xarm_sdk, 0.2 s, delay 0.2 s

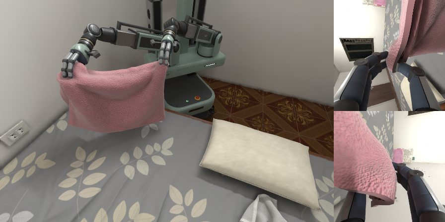R 411 -744 391, 80 -52 -31, 26 -17 95, 8, tips 0 -17 146, 12 8 148, -12 9 149. L 465 -365 391, 82 -49 -30, -25 16 -95, 0, tips 0 8 146, 12 -8 147, -12 -6 147. Camera 1068 -612 775, -63 28 -73, 39 92 1
right.set_servo_cartesian([411.1, -743.8, 390.6, 108.0, -0.2, 56.7])
right.set_gripper_position(54)
right.move_thumb(0.0, -17.0, 146.4)
right.move_index(11.5, 7.7, 148.1)
right.move_middle(-11.5, 8.5, 148.6)
left.set_servo_cartesian([465.4, -365.1, 391.2, -107.3, 0.1, -121.2])
left.set_gripper_position(0)
left.move_thumb(0.0, 7.5, 145.6)
left.move_index(11.5, -8.2, 146.9)
left.move_middle(-11.5, -6.3, 147.4)

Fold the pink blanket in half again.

right.set_servo_cartesian([411.2, -743.9, 391.3, 107.9, -0.2, 56.7])
right.set_gripper_position(0)
right.move_thumb(0.0, -2.9, 141.1)
right.move_index(11.5, -3.4, 143.4)
right.move_middle(-11.5, -4.4, 142.9)
left.set_servo_cartesian([465.2, -364.8, 391.6, -107.3, 0.2, -121.2])
left.move_thumb(0.0, -21.6, 127.2)
left.move_index(11.5, 14.1, 135.3)
left.move_middle(-11.5, 17.1, 134.5)
